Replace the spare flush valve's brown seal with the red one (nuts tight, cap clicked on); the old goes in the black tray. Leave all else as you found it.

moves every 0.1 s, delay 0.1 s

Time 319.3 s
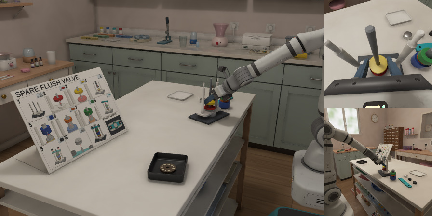C520 R556629616446566552570501572049e667544567

R500506500
R500504500
R500502500
hold
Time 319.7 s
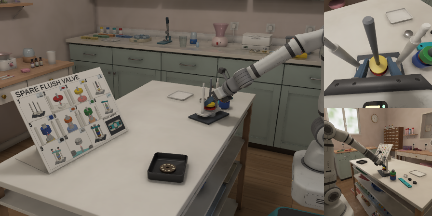C520 R556631616446566552570501572049e666544567

hold
R500500500
R500501500
R500502500
R500502500
R500502499
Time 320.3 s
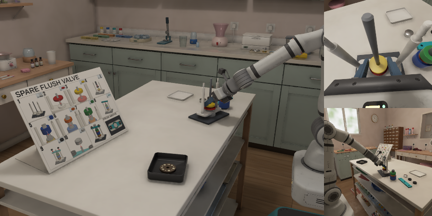C520 R556632616446566552570501572049e665544567

R500502499
R499503500
hold
R500502500
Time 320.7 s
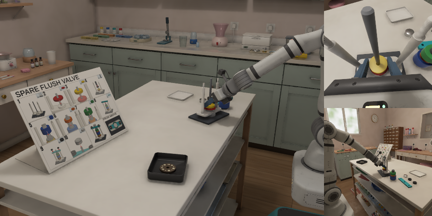C520 R556633616446566552570501572049e664545567

R500502500
R500503500
R500500500
hold
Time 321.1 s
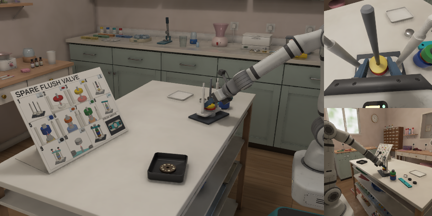C520 R556633616446566552570501572049e664545567

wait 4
R500500500500500500514
R500500500500500500508
hold
hold
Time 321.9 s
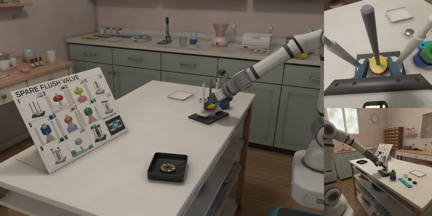C520 R556633616446566552570501572052e664545567

hold
hold
R504495496
R508489492
R511486490
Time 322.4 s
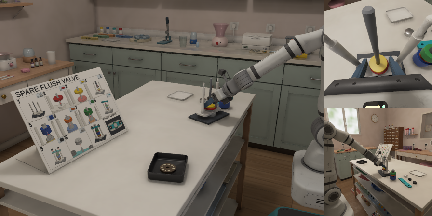C520 R557632615446566552570501572057e665544567

R512488490
R511488491
R511487491
R510487492
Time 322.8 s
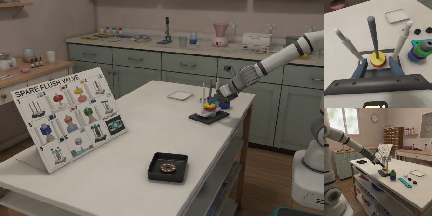C520 R562626610446566552570501572057e673544565

R512487492
R514487493498503500500
R516488495495508500503
R516488497492512500500
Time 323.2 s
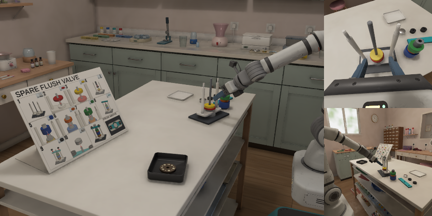C520 R567621607447567552572502570057e681544564

R517489498491514499494
R518491499490515499500
R518492501490515500490
R519492504490516500500
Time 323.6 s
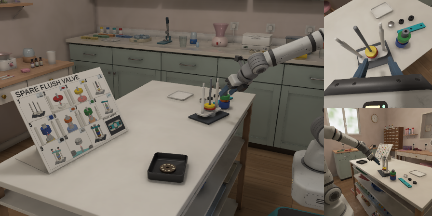C520 R574617606458574552584510553049e686544563

R520492505491516500497
R517493508491515499500
R515494512490515499497
R511495516490515499500
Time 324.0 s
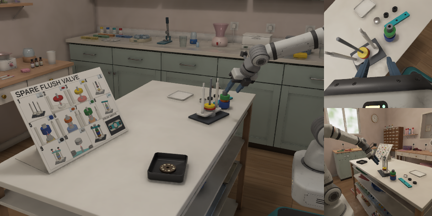C520 R582614609470581550594516531043e688544562

R509496518491515500497
R505497519491516500500
R503497519491516500500
R501497518490515499500
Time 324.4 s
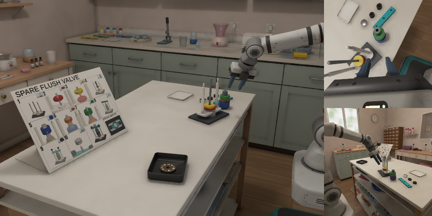C520 R585612616480588543598519507040e684544562

R501498518490515499500
R500499518491515500500
R498499517491516500500
R498499517491516500500
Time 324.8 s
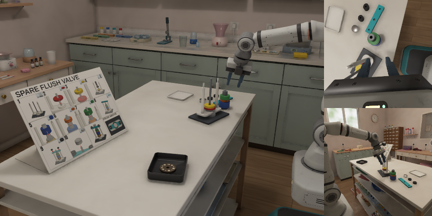C520 R585611624489593534597518483040e676544565

R498500518491515500500
R499501518490515500500
R498501518490515500500
R496503518491515499500
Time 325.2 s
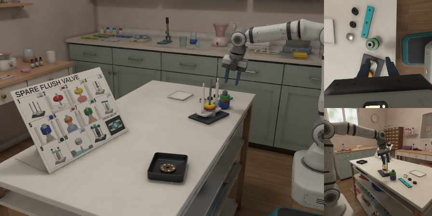C520 R585611631495598522590513459040e667544570

R496504517491515499500
R497504517491515500500
R498505517491515500500
R497509514492513500500
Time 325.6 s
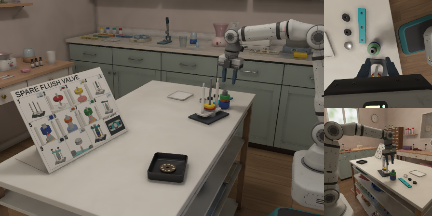C520 R583613638499600509579506439040e659546578

R496514511494509500500
R496516508497505500500
R497517506
R498516503
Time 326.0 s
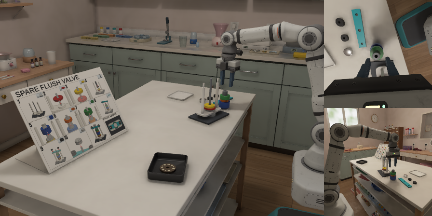C520 R582618642500600502572501430040e653548584

R500513500
R500507499
R500503499
hold
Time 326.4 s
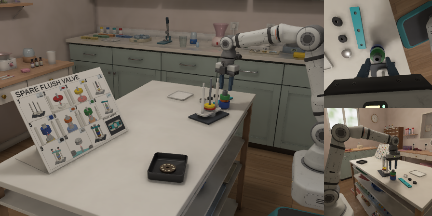C520 R581623643500600502571501430040e652549585

hold
hold
R499502500
R499505500
R499506500
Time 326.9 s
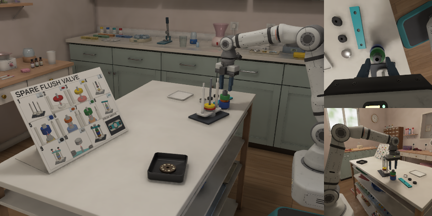C520 R581624643500600502571501430040e652549585

R499506501
R499505501
R500506500
R500505500
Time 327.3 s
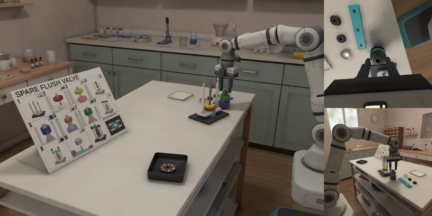C520 R581626643500600502571501430040e651549585

R500505500
R500505500
R500504500
hold
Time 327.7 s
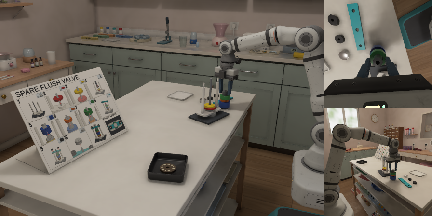C520 R581629643500600502571501430040e651549586

hold
hold
R501500500500500500460
hold
hold
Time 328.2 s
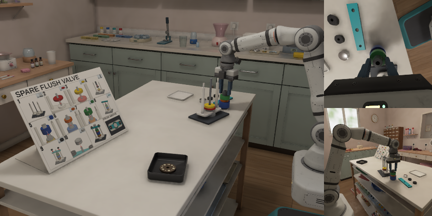C520 R581629643500600502571501430033e651549586

hold
hold
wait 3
R499496500
R499492501
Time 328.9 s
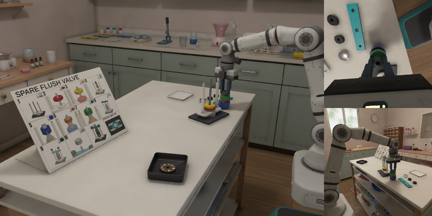C520 R581629643500600502571501430025e651549586

R500489500
R501489500
R500486499
R500482499
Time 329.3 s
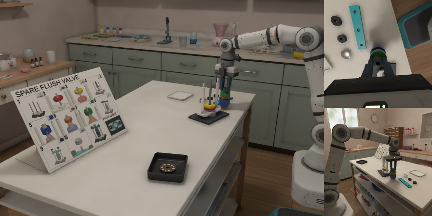C520 R581625643500600502571501430025e651549585

R500476499
R500471500
R500468500
R500466500
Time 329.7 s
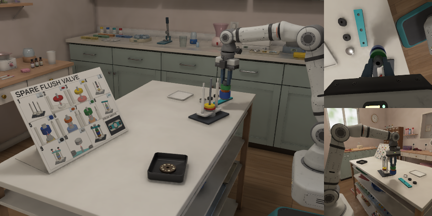C520 R581614643500600502571501430025e652549584

R501466500
R502468500
R501468499
R500467498
